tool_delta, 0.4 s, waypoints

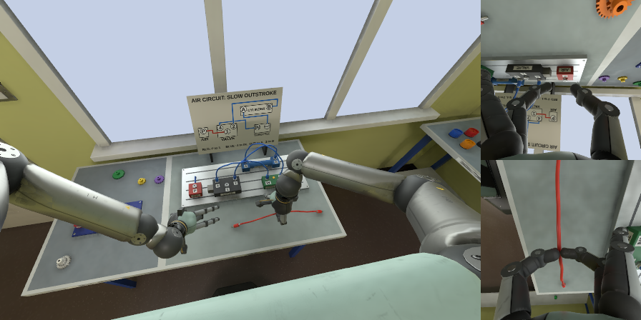R 150 752 316, 0 100 2, -21 -2 98, 0, tips 0 -11 130, 23 87 141, 0 7 132, -23 82 143. L -191 707 299, 0 75 67, -100 0 -1, 29, tips 0 24 145, 23 -102 129, 0 -22 146, -23 -102 129. Base. Camera 845, 0 79 62, 100 0 0

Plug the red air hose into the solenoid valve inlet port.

R502521389480502483501t500504497i500504497m500493495r500500500 L500500500500500500500t500500500i500500500m500500500r500500500 B500500500
